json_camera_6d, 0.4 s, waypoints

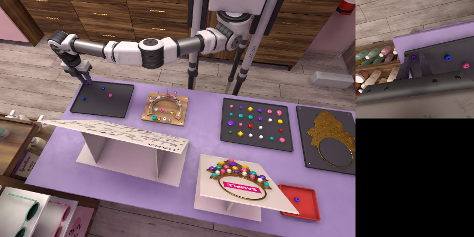R -448 -184 899, 2 49 87, 99 11 -8, 26. Base. Camera 714, -1 -49 -87
{"arm": {"position": [-0.448, -0.184, 0.899], "rotation": [0.133, -0.863, 0.487, 0.991, 0.107, -0.081], "gripper": 0.026}, "base": [0.000, 0.000, 0.000]}

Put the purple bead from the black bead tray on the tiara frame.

{"arm": {"position": [-0.447, -0.180, 0.905], "rotation": [0.132, -0.864, 0.487, 0.991, 0.106, -0.081], "gripper": 0.026}, "base": [0.000, 0.000, 0.000]}
